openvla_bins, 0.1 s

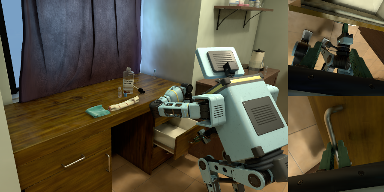R 432 372 1882, -55 46 70, -49 -85 18, 10. L 357 130 1737, 20 91 35, 66 -39 64, 60. Base. Camera 1399, 4 -93 -36

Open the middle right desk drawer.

133 130 124 128 128 128 0 128 128 128 128 128 128 139 128 128 128
